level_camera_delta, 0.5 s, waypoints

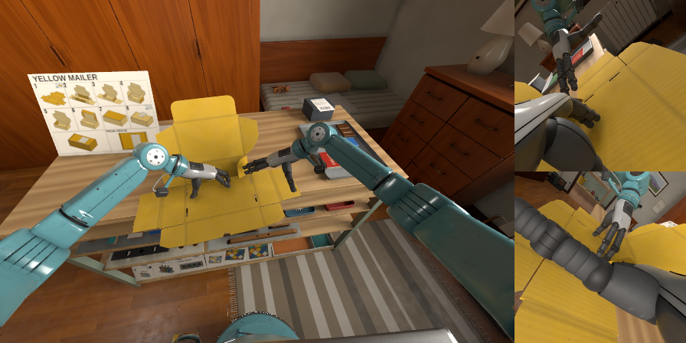R 57 493 413, -11 99 1, -99 -12 10, 96, tips 122 1 32, 30 143 97, 4 153 102. L -157 499 365, 4 100 3, -92 5 -38, 96, tips 15 17 120, 21 -106 124, 4 -106 126. Base. Head -4 48. Camera 1333, 0 74 67, 100 0 0

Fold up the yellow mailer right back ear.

R512500506500501500500t500500500i497502497m502500499 L499512498497500503500t500501499i500500500m499495500
